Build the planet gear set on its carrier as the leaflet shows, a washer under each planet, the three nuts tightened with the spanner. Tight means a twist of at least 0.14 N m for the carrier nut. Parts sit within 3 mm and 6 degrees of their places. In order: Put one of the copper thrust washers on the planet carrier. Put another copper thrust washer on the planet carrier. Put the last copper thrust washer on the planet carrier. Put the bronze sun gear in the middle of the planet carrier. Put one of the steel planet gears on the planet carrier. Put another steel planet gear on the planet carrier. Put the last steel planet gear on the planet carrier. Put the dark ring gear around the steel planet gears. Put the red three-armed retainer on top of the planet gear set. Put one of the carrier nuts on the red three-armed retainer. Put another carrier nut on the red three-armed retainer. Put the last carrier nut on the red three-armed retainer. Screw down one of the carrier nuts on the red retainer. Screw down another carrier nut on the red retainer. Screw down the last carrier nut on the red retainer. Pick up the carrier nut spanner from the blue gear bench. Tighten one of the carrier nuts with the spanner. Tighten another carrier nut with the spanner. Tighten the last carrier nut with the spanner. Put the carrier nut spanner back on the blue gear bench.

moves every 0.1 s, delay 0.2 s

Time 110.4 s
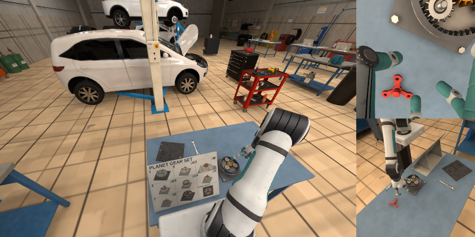C539 R631699374500600500525500597063t500461647i613463629m524533647r477531647l387463629e582566318

R532508505500488500500t500505500m494492500r503495500
R528508504501488499500t500505500m493491500r505493500
R525507503501488499500t500505500m494492500r506491500
R522508503500492499500t500505500m497495500r503496500
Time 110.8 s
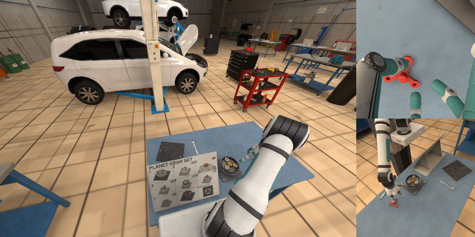C539 R645703376499600500506501600045t500470647i613463629m518524647r481526647l387463629e590575320

R519509502500496499500t500505500m498497500r503496500
R511509501t500503499i499500500m498497499r502497499
R503508500t500509496i497501502m494492496r506492496l503501502
R499505499t500501500i501500499m499499500r501499500l501500500
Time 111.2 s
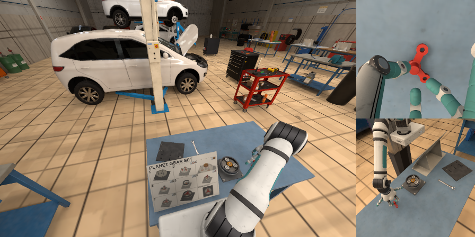C539 R653706377500600499497501600033t500476647i613463629m514519647r485520647l387463629e593582321

Rt500504498i499501501m498497498r502497498l502500502
Rt500497502i502500499m503504502r498503502l498499498
hold
R499499499t500497502
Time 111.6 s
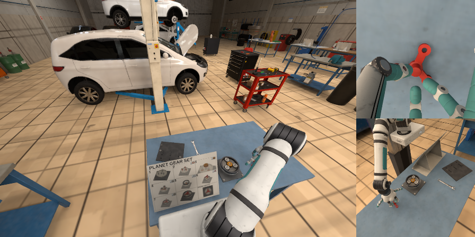C539 R653709378500600500497500600023t500480644i611464630m511515645r488516645l388464630e594584321

R499504500500499500500
R499510500l498499498
R500513500l498499498
R499512500
